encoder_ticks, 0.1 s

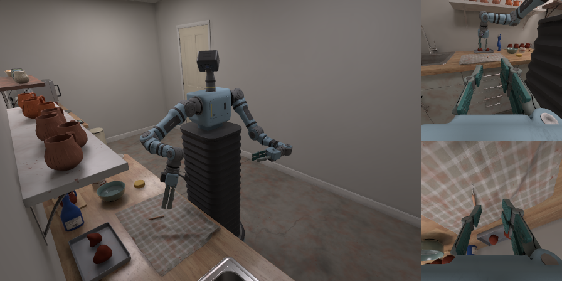R joints 1 67 97 47 -93 122, 318 -563 1023, 4 -35 -94, 89 -41 19, 42. L joints 31 3 52 91 -107 83, 389 17 1061, -26 -96 0, -96 26 0, 36. Torso joints 481. Camera 1102 -954 1678, -70 60 -39, 67 74 -4
2055,2811,3148,2577,990,3431,42,2405,2086,2640,3085,828,2997,36,481

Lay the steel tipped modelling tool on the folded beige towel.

2149,2745,3206,2489,931,3401,42,2405,2086,2641,3085,828,2998,36,481
